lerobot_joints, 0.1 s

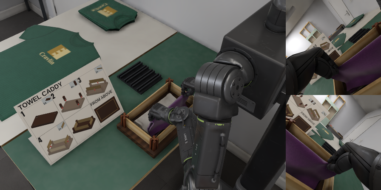R joints -21 17 -41 116 -49 -52 61, 341 -66 153, 35 0 -94, 94 1 35, 1, tips 13 24 105, 19 38 104, 4 39 105, -11 38 103, -23 40 92. L joints -23 27 -38 120 -46 -51 66, 339 124 153, 35 1 -94, -94 -2 -35, 0, tips 12 -27 104, 15 -40 105, 3 -41 105, -11 -38 103, -23 -40 92. Torso joints 945. Base. Camera -139 698 1106, 47 -48 -74, -72 -70 0
{"right_j1.pos": -21.4, "right_j2.pos": 17.3, "right_j3.pos": -41.2, "right_j4.pos": 116.2, "right_j5.pos": -49.4, "right_j6.pos": -51.8, "right_j7.pos": 61.3, "right_grip.pos": 2, "right_thumb_x.pos": 12.9, "right_thumb_y.pos": 24.4, "right_thumb_z.pos": 104.6, "right_index_x.pos": 19.4, "right_index_y.pos": 37.9, "right_index_z.pos": 104.1, "right_middle_x.pos": 4.1, "right_middle_y.pos": 38.6, "right_middle_z.pos": 105.1, "right_ring_x.pos": -10.5, "right_ring_y.pos": 38.1, "right_ring_z.pos": 102.5, "right_little_x.pos": -22.8, "right_little_y.pos": 39.7, "right_little_z.pos": 91.7, "left_j1.pos": -23.2, "left_j2.pos": 26.9, "left_j3.pos": -37.8, "left_j4.pos": 120.0, "left_j5.pos": -45.6, "left_j6.pos": -51.0, "left_j7.pos": 66.5, "left_grip.pos": 1, "left_thumb_x.pos": 11.5, "left_thumb_y.pos": -27.4, "left_thumb_z.pos": 103.7, "left_index_x.pos": 14.5, "left_index_y.pos": -40.2, "left_index_z.pos": 104.5, "left_middle_x.pos": 3.3, "left_middle_y.pos": -40.7, "left_middle_z.pos": 105.0, "left_ring_x.pos": -10.8, "left_ring_y.pos": -38.2, "left_ring_z.pos": 102.5, "left_little_x.pos": -23.2, "left_little_y.pos": -39.6, "left_little_z.pos": 92.0, "t1.pos": 945.3, "forward.pos": 0.0, "left.pos": 0.0, "turn_left.pos": 0.0}

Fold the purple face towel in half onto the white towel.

{"right_j1.pos": -16.4, "right_j2.pos": 15.7, "right_j3.pos": -40.1, "right_j4.pos": 108.5, "right_j5.pos": -47.7, "right_j6.pos": -48.6, "right_j7.pos": 62.8, "right_grip.pos": 0, "right_thumb_x.pos": 14.3, "right_thumb_y.pos": 41.7, "right_thumb_z.pos": 99.6, "right_index_x.pos": 16.4, "right_index_y.pos": 30.2, "right_index_z.pos": 100.1, "right_middle_x.pos": 3.3, "right_middle_y.pos": 35.0, "right_middle_z.pos": 103.6, "right_ring_x.pos": -10.5, "right_ring_y.pos": 38.0, "right_ring_z.pos": 102.5, "right_little_x.pos": -22.7, "right_little_y.pos": 39.6, "right_little_z.pos": 91.7, "left_j1.pos": -18.0, "left_j2.pos": 24.8, "left_j3.pos": -37.2, "left_j4.pos": 112.3, "left_j5.pos": -43.7, "left_j6.pos": -47.7, "left_j7.pos": 67.1, "left_grip.pos": 0, "left_thumb_x.pos": 14.5, "left_thumb_y.pos": -40.8, "left_thumb_z.pos": 99.3, "left_index_x.pos": 16.6, "left_index_y.pos": -31.9, "left_index_z.pos": 101.4, "left_middle_x.pos": 3.7, "left_middle_y.pos": -36.6, "left_middle_z.pos": 102.8, "left_ring_x.pos": -10.8, "left_ring_y.pos": -38.2, "left_ring_z.pos": 102.5, "left_little_x.pos": -23.2, "left_little_y.pos": -39.5, "left_little_z.pos": 92.0, "t1.pos": 945.3, "forward.pos": -0.1, "left.pos": 0.1, "turn_left.pos": 0.0}
